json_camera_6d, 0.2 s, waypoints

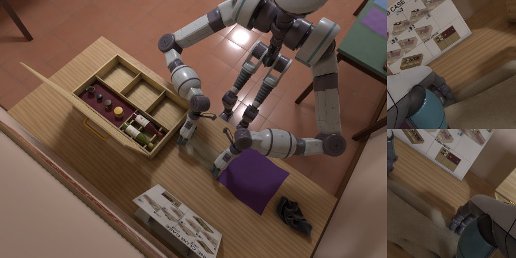R -33 51 1458, -6 38 92, -60 72 -34, 61, tips 21 17 153, 30 98 154, 6 99 155. L 142 204 1406, -6 38 92, 60 -72 34, 66, tips 21 -15 153, 30 -103 154, 6 -100 154. Base. Camera 2197, 8 -40 -91
{"right": {"position": [-0.033, 0.051, 1.458], "rotation": [0.796, 0.577, -0.185, -0.602, 0.724, -0.337], "gripper": 0.061, "thumb": [0.021, 0.017, 0.153], "index": [0.030, 0.098, 0.154], "middle": [0.006, 0.099, 0.155]}, "left": {"position": [0.142, 0.204, 1.406], "rotation": [-0.795, -0.579, 0.182, 0.604, -0.722, 0.339], "gripper": 0.066, "thumb": [0.021, -0.015, 0.153], "index": [0.030, -0.103, 0.154], "middle": [0.006, -0.100, 0.154]}, "base": [0.000, 0.000, 0.000]}

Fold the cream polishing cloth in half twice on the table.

{"right": {"position": [-0.033, 0.051, 1.458], "rotation": [0.796, 0.577, -0.185, -0.603, 0.726, -0.330], "gripper": 0.061, "thumb": [0.021, 0.017, 0.153], "index": [0.030, 0.099, 0.155], "middle": [0.006, 0.098, 0.155]}, "left": {"position": [0.142, 0.204, 1.407], "rotation": [-0.795, -0.579, 0.181, 0.604, -0.725, 0.332], "gripper": 0.067, "thumb": [0.021, -0.016, 0.153], "index": [0.030, -0.101, 0.154], "middle": [0.007, -0.102, 0.154]}, "base": [0.000, 0.000, 0.000]}
